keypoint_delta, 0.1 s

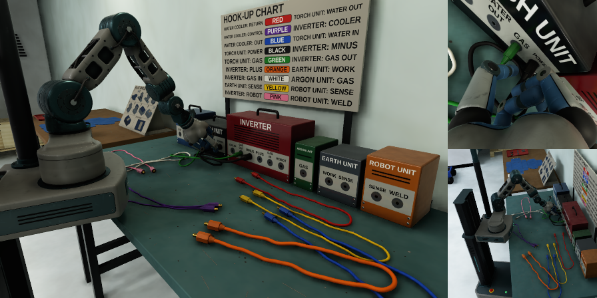R -59 332 1153, 52 74 43, 64 0 -77, 26, tips 0 -22 158, -12 0 127, 0 23 158, 24 0 97. Base. Camera 391, -1 28 96, 100 2 0

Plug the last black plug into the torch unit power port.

R500500500503500496497500503t500505500i499500500m500496499r500500502 B500500500
